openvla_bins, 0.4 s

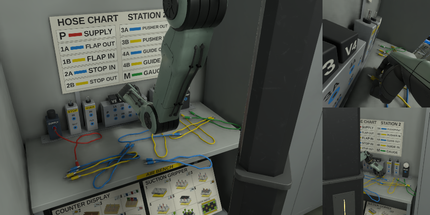R -54 81 1415, -8 76 65, 94 -16 30, 6, tips 22 39 129, 24 74 131, 8 52 90, -13 49 79. Base. Camera 733, 0 -89 -46

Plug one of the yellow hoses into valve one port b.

128 133 131 128 128 128 12 128 128 128 128 128 128 128 128 128 128 128 128 128 128 128
